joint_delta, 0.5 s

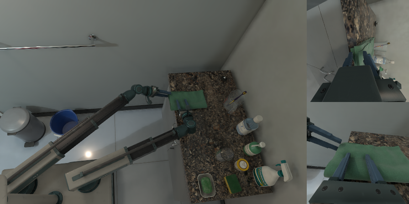R joints 71 127 127 66 -72 97, 483 -790 895, 92 0 -39, 0 -100 0, 48. L joints -53 212 211 52 -44 29, 545 -705 888, 0 -91 -42, 0 -42 91, 32. Torso joints 501. Camera -75 -443 2075, 43 -12 -90, -11 -99 7

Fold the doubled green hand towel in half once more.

R500500500498500500500 L493506506476498521504
